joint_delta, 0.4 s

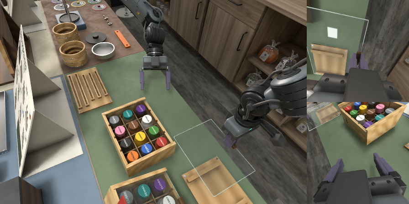R joints -14 32 -82 89 54 -14 27, 183 -95 847, 72 25 -64, 33 -94 0, 94. L joints 32 39 -73 88 -61 -40 -13, 350 210 870, 0 -1 -100, -72 70 0, 12. Torso joints 653. Base. Camera 711 61 1415, -61 -19 -77, -31 95 1

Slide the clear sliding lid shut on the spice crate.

L478484492555480451563496 B500500500
